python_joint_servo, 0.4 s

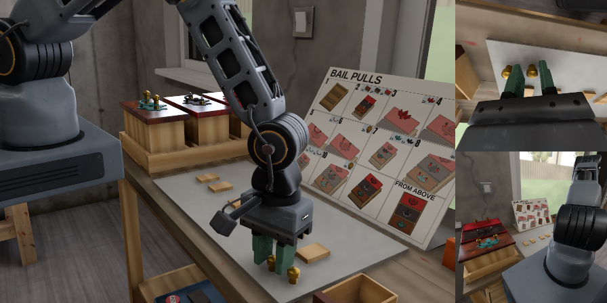R joints 62 53 95 0 32 -76, 283 -424 31, 0 0 -100, -22 98 0, 28. Torso joints 581. Base. Camera -81 -795 376, 56 76 -32, 80 -60 0
arm.servo_j([1.089, 0.921, 1.663, 0.007, 0.559, -1.318])
arm.gripper.move(0.028)
torso.move(0.581)
base.move(0.000, 0.000, 0.000)

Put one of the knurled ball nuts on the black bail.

arm.servo_j([1.092, 0.927, 1.663, 0.007, 0.554, -1.321])
arm.gripper.move(0.000)
